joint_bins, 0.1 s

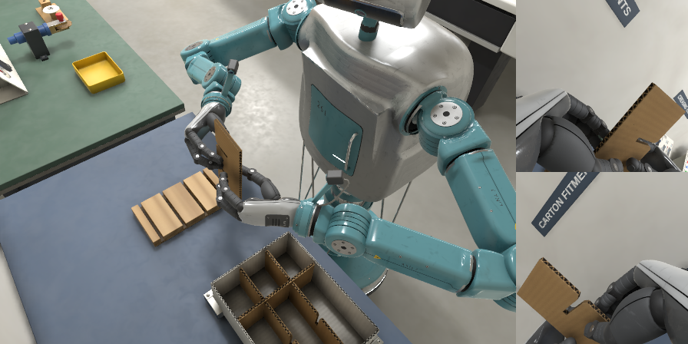R joints 73 31 -60 123 -153 41 -49, 500 71 266, 0 99 -10, 100 0 0, 2, tips 16 38 124, 21 55 125, 5 55 125. L joints 77 71 -66 126 85 -7 88, 501 120 264, 0 -100 -5, -100 0 0, 22, tips 15 -29 124, 21 -65 125, 4 -65 125. Torso joints 230. Base. Camera 701 521 811, -34 -54 -77, -85 53 0

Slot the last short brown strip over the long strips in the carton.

128 128 128 128 128 128 128 0 128 128 128 128 128 128 128 128 128 128 128 128 128 128 128 128 55 128 130 129 128 127 129 128 127 129 128 128 128 128
